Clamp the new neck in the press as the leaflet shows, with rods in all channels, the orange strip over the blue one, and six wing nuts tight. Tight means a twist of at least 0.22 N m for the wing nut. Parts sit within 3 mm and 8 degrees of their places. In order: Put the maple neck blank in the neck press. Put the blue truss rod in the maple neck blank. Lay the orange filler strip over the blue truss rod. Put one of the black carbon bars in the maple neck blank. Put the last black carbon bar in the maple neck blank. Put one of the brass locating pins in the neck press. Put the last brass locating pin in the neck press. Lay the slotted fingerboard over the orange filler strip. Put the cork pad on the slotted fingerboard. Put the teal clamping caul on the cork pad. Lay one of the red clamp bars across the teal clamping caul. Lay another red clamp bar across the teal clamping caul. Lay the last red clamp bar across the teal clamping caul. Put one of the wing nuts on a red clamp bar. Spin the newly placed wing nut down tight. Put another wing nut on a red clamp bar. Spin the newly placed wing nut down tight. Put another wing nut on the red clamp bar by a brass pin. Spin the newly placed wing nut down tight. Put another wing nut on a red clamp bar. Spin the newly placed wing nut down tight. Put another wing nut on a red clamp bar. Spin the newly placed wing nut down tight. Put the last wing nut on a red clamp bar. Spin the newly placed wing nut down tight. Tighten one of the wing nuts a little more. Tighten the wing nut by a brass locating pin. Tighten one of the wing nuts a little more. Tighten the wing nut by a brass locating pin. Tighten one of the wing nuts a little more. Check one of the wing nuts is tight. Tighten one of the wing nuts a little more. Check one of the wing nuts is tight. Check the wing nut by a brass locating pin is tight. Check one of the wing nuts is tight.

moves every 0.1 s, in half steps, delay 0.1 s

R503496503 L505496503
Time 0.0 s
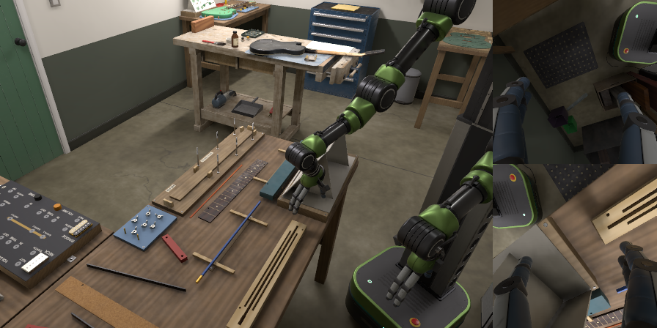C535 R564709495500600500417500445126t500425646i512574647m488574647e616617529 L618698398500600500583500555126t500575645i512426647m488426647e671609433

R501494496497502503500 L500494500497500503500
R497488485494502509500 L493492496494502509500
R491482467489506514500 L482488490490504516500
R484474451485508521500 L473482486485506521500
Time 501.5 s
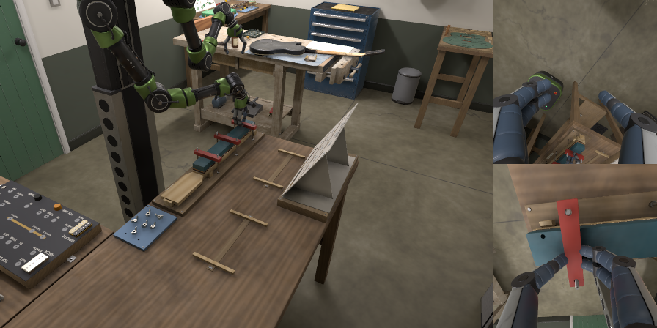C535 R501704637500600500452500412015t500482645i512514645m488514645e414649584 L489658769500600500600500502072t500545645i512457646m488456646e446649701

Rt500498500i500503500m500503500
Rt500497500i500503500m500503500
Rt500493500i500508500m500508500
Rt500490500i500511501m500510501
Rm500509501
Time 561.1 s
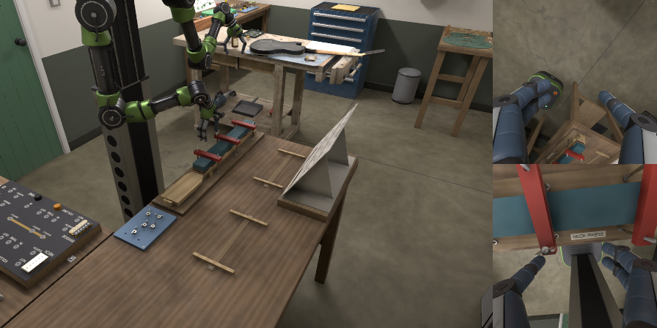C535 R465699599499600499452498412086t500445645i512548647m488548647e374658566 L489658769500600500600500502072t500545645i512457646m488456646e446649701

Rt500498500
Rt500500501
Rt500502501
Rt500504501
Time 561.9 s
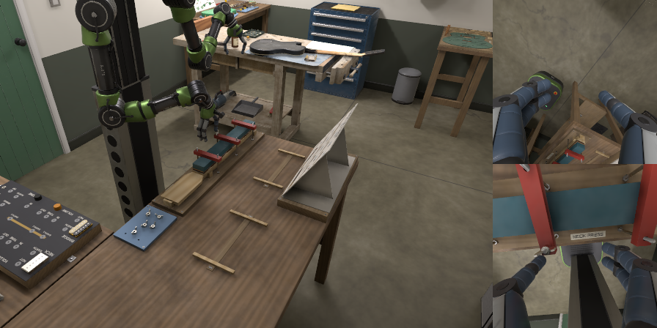C535 R465699598499600499452499412083t500448645i512548647m488548647e374658566 L489658769500600500600500502072t500545645i512457646m488456646e446649701

Rt500503500
R501502496t500503500
hold
hold
hold
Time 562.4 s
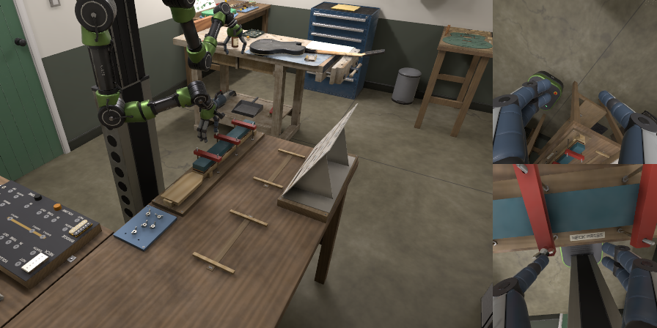C535 R466699598499600499452499412079t500452645i512548647m488548647e374658566 L489658769500600500600500502072t500545645i512457646m488456646e446649701

hold
Rt500500501
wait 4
R500500502
R501500504t500499500
R502500509
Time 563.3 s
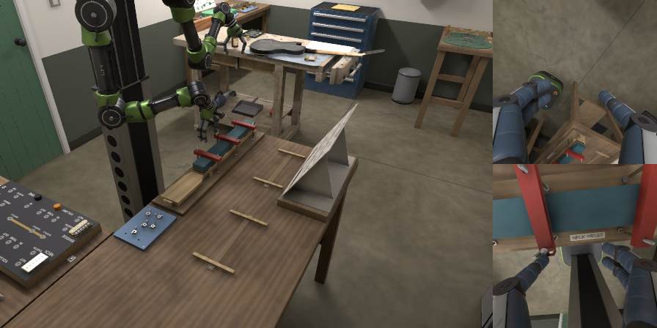C535 R466699598500600499452499412079t500452646i512548647m488548647e374658566 L489658769500600500600500502072t500545645i512457646m488456646e446649701

R504500509t500498499
R505500507
R505500503t500496499
R506500501t500496500
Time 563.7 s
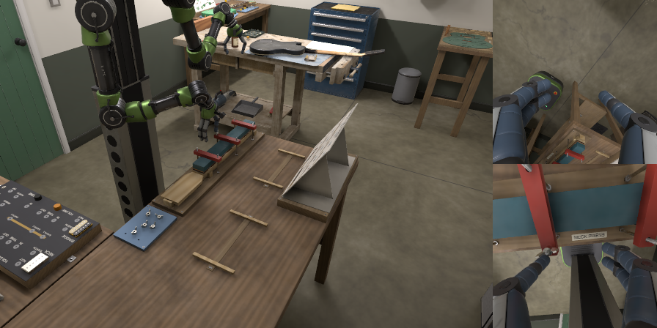C535 R466699599499600499452499412078t500453645i512548647m488548647e375658566 L489658769500600500600500502072t500545645i512457646m488456646e446649701

R506498499t500496500
Rt500496500
hold
hold
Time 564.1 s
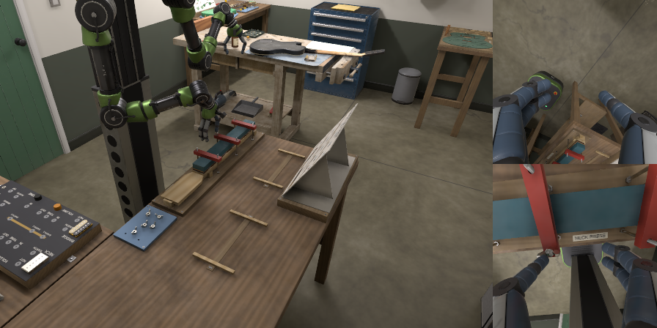C535 R467699599499600499452498412080t500451645i512548647m488548647e376658566 L489658769500600500600500502072t500545645i512457646m488456646e446649701

hold
Rt500497500
hold
hold
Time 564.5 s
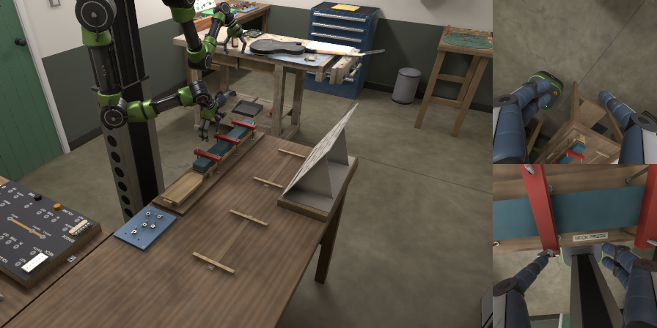C535 R467699599499600499452498412080t500451646i512548647m488548647e376658566 L489658769500600500600500502072t500545645i512457646m488456646e446649701

R502498498
R507500497
R511500496
R513500495
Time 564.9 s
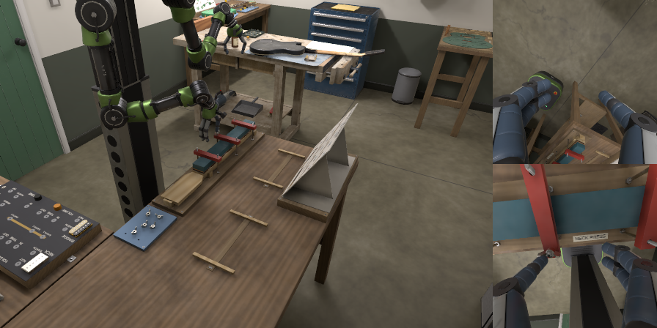C535 R467699599499600499452498412081t500450646i512548647m488548647e376658566 L489658769500600500600500502072t500545645i512457646m488456646e446649701

R514498493
R514498491t500500499
R513498489
R511498486t500502500
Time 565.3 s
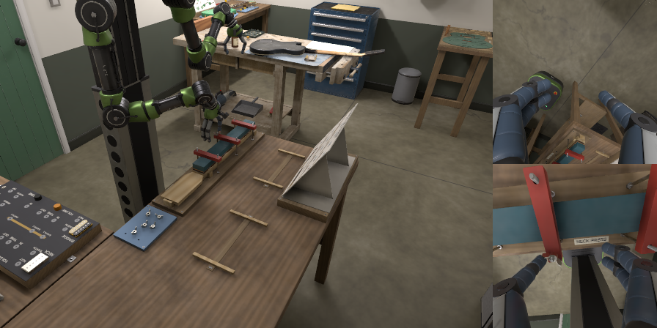C535 R470699599499600499452499412083t500448645i512548647m488548647e378658566 L489658769500600500600500502072t500545645i512457646m488456646e446649701

R507498485
R506500485t500503501
R500500484
R498500481t500504500
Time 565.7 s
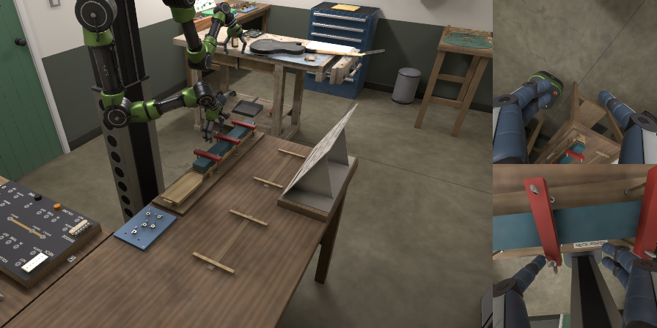C535 R471699597499600499452499412083t500448645i512548647m488548647e379658567 L489658769500600500600500502072t500545645i512457646m488456646e446649701

R494500480t500505500
R492500482
R489500485t500505500
R487500487
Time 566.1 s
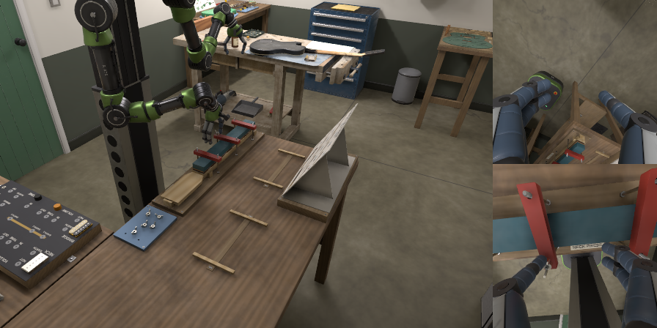C535 R471699594500600499452499412082t500449645i512548647m488548647e379658567 L489658769500600500600500502072t500545645i512457646m488456646e446649701

R486500489t500506501
R484498490
R483498492
R481500496t500505500
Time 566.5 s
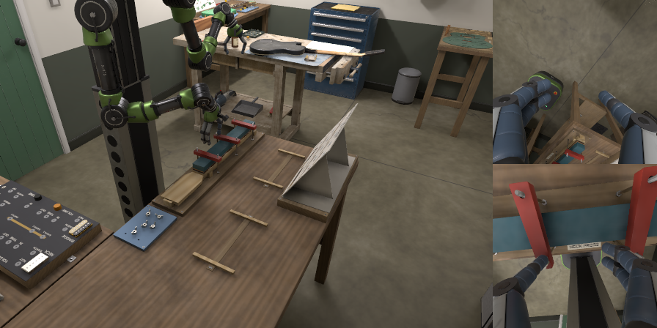C535 R469699593500600499452499413080t500451646i512548647m488548647e377658566 L489658769500600500600500502072t500545645i512457646m488456646e446649701

R480500497
R480500499
R481498504
R482498506t500501500
